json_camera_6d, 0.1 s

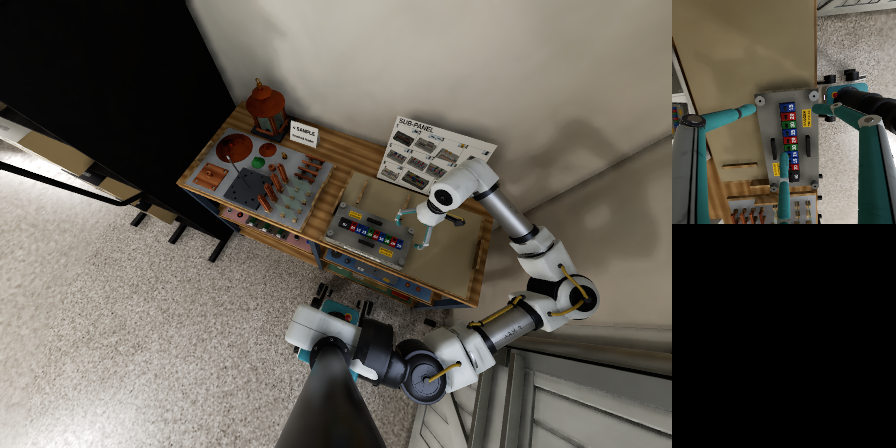R 281 24 810, 0 37 93, -85 49 -20, 97, tips 0 -55 200, 48 27 199, -47 28 199. Base. Camera 991, -1 -37 -93
{"arm": {"position": [0.281, 0.024, 0.810], "rotation": [0.526, 0.789, -0.316, -0.850, 0.489, -0.195], "gripper": 0.097, "thumb": [0.000, -0.055, 0.200], "index": [0.048, 0.027, 0.199], "middle": [-0.047, 0.028, 0.199]}, "base": [0.000, 0.000, 0.000]}

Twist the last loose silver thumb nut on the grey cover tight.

{"done": true}
